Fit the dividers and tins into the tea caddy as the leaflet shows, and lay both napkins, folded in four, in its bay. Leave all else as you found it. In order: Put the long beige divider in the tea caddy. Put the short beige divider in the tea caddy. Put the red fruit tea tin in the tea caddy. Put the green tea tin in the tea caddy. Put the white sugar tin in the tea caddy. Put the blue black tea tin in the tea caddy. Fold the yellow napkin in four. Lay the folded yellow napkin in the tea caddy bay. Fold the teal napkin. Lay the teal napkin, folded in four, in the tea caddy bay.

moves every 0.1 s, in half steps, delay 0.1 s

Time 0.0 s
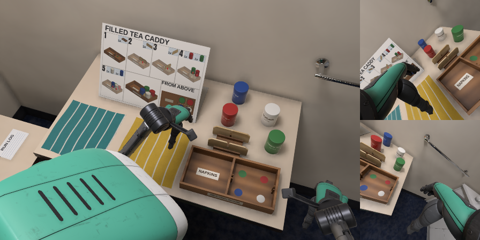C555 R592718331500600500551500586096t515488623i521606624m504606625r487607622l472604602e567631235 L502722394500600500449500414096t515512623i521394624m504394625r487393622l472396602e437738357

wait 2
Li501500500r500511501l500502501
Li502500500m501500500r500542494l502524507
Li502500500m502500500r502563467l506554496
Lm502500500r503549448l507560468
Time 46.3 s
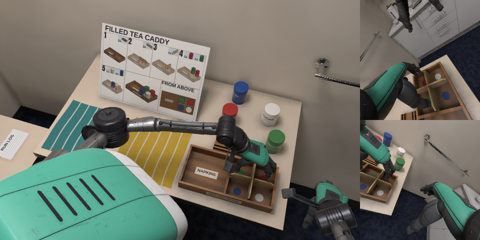C555 R592718331500600500551500586096t515488623i521606624m504606625r487607622l472604602e568631235 L559738371500600499400500509079t515500625i524406625m506406625r490459566l479461559e451697384

L484486590502468501500e480482514
L483494594500468500500
L484496596500468500500
L486496597502468501500
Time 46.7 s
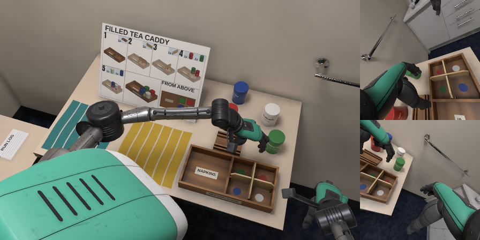C555 R592718331500600500551500586096t515488623i521606624m504606625r487607622l472604602e568631235 L555735391500600499401500485080t515501625i524406625m506406625r490459566l479461559e447694386

L488494598502468501500
L487496595500468500500
L487498589500470500500
L488500581502472501500
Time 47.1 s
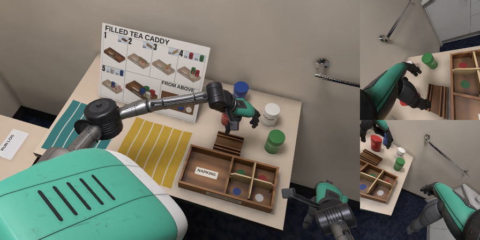C555 R592718331500600500551500586096t515488623i521606624m504606625r487607622l472604602e567631235 L553735409500600499406500465080t515501625i524406625m506406625r490459566l479461559e447693387

L489500572503472499500e509486499
L489506566503476499500
L493512561502480501500
L494520551500484500500
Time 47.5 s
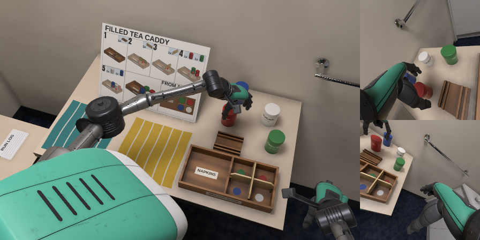C555 R592718331500600500551500586096t515488623i521606624m504606625r487607622l472604602e568630235 L550736426500600500416500446080t515501625i524406625m506406625r490459566l479461559e451691386

L496524541500488500500
L495520526502492501500
L498508510
hold
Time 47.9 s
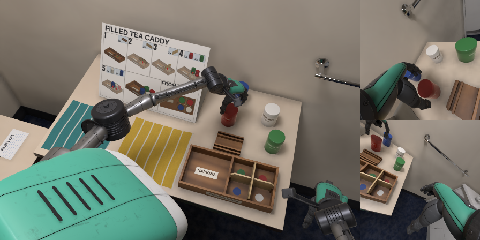C555 R592718331500600500551500586096t515488623i521606624m504606625r487607622l472604602e568631235 L550740434499600500420499439080t515501625i524406625m506406625r490459566l479461559e453691384

hold
hold
L501508498
L501518498
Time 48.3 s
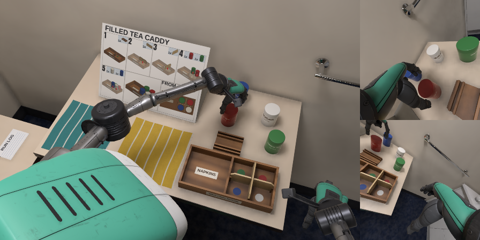C555 R592718331500600500551500586096t515488623i521606624m504606625r487607622l472604602e568631235 L550740434500600500420500439080t515501625i524406625m506406625r490459566l479461559e453691384

L501528498
L500532500
L498530499
L496526499
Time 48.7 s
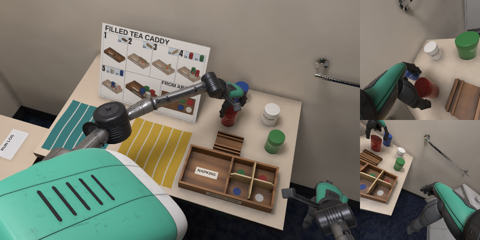C555 R592718331500600500551500586096t515488623i521606624m504606625r487607622l472604602e568631235 L550746434499600500420500439080t515501625i524406625m506406625r490459566l479461559e454693383

L497514501
hold
hold
hold
hold
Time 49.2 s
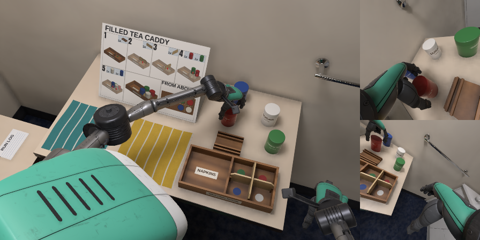C555 R592718331500600500551500586096t515488623i521606624m504606625r487607622l472604602e568631235 L549749434499600500420500439080t515501625i524406625m506406625r490459566l479461559e454695383

Lt500499500i500503500m500503500
Lt500496500i500506500m500505500
Lm500505500
Lt500497500i500506500m500505500
Lt500497500i500506500m500505500
Lt500497500i500506500m500505500
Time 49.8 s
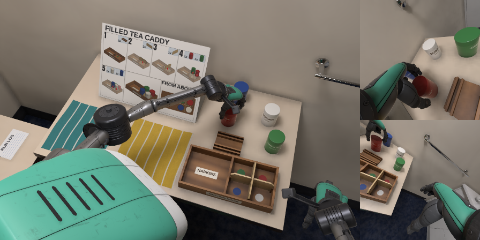C555 R592718331500600500551500586096t515488623i521606624m504606625r487607622l472604602e568631235 L549749434500600500420500439070t515497625i524413625m506412625r490459566l479461559e454695383

Lt500497500i500505500m500505500
Lt500496500i500505500m500505500
Li500505500m500505500
Lt500496500i500505500m500505500
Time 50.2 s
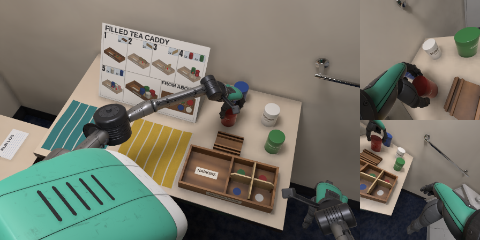C555 R592718331500600500551500586096t515488623i521606624m504606625r487607622l472604602e568631235 L549749434500600500420500439059t515493625i524420625m506418625r490459566l479461559e454695383

Lt500496500i500505500m500505500
Lt500501500i499500500m500505500
Lt500496500i500501500m500501500
Lt500490499i500503499m500502499r500500497l500500498
Lt501485499i500506499m500504498l501500497
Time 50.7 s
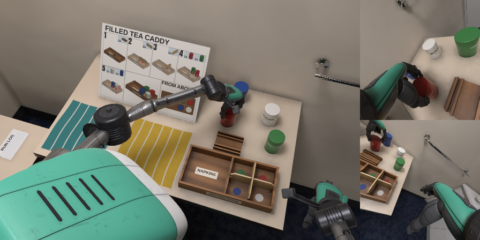C555 R592718331500600500551500586096t515488623i521606624m504606625r487607622l472604602e568631235 L549749434499600500420500439054t515492625i523423625m506423626r490459566l479461559e454695383

Lm500506498r500500497
Lt501486499i499508499m500508498r500500497l501499497
Lm500508499r500500497
Lr500500497l500500498
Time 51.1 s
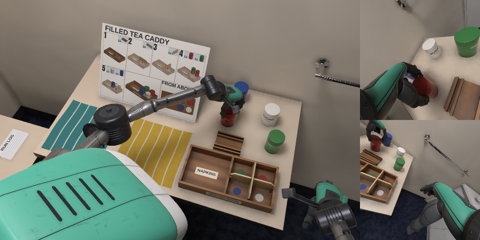C555 R592718331500600500551500586096t515488623i521606624m504606625r487607622l472604602e568631235 L549749434499600500420500439051t515490624i524424625m506422625r490459562l479461556e454695383

Lr500500497l500500498
L499494497
L499490497r500499497l500499498
L498484499
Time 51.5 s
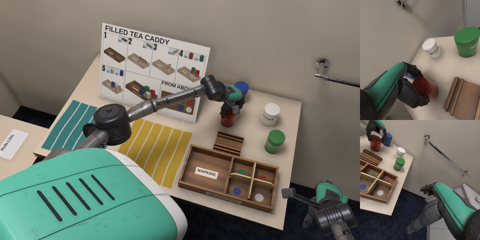C555 R592718331500600500551500586096t515488623i521606624m504606625r487607622l472604602e568631235 L549748434499600500420500439051t515490624i524424625m506423625r490460558l479460553e453695383

L498482499
L500484500r499499499l500499499
L500488500
hold
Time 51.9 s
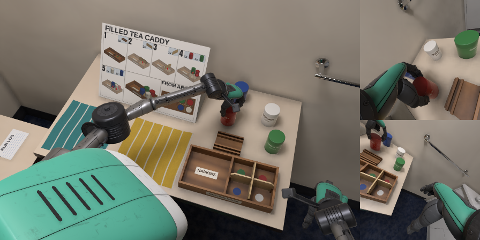C555 R592718331500600500551500586096t515488623i521606624m504606625r487607622l472604602e568631235 L549745434500600500420500439051t515490624i524424625m506423625r490458556l478459551e453694384

L498496499
hold
hold
hold
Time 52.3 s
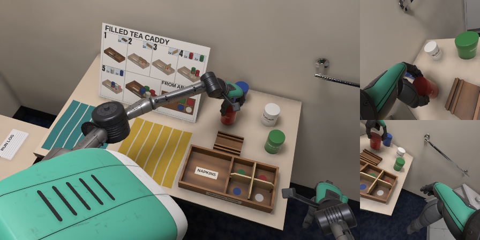C555 R592718331500600500551500586096t515488623i521606624m504606625r487607622l472604602e568631235 L549745434499600500420500439051t515490624i524424625m506423625r490458556l478458551e453694384

L503482491
L509466482
L511456474500502500500e495480509
L512458468500504500500
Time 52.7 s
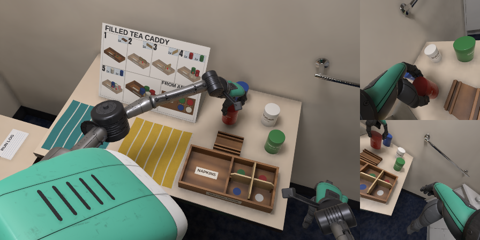C555 R592718331500600500551500586096t515488623i521606624m504606625r487607622l472604602e568631235 L550740431500600500420500439051t515490624i524424625m506423625r490458556l478458551e452693384

L515466459500504500500
L516472449500504500500
L520480439500506500500
L523482432498508499500
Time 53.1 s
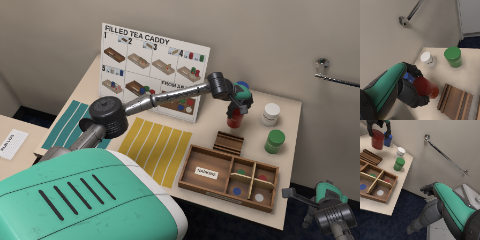C555 R592718331500600500551500586096t515488623i521606624m504606625r487607622l472604602e567631235 L553734422500600501419500442051t515490624i524425625m506423625r490458556l478458551e451690386

L527484425498508499500
L531484420500506500500
L535486415499506502500e525490490
L536486413499508502500
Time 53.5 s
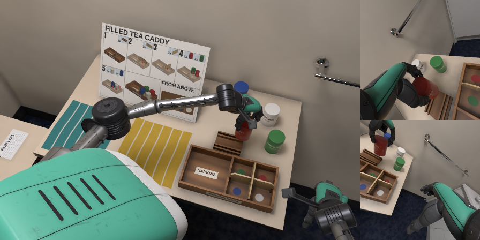C555 R592718331500600500551500586096t515488623i521606624m504606625r487607622l472604602e567631235 L561730403500600500415500447051t515490624i524425625m506423625r490458556l478458551e455689384

L532490418500508500500
L530492424500506500500
L529498432498506499500
L531500437
